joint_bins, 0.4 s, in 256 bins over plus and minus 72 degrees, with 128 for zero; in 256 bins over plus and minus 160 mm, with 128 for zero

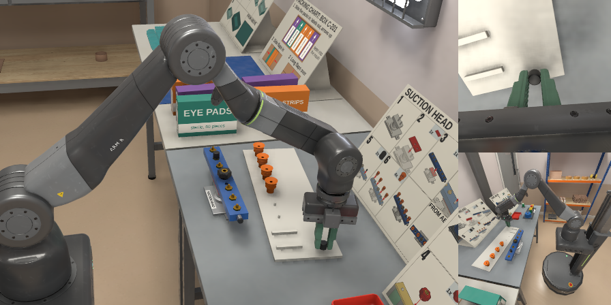R joints -2 56 64 0 60 109, 677 -40 34, 0 0 -100, 96 -29 0, 16. Torso joints 476. Base. Camera 226 -861 809, 22 83 -52, 97 -24 4

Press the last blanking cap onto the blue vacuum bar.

128 126 127 128 131 128 1 128 128 128 128
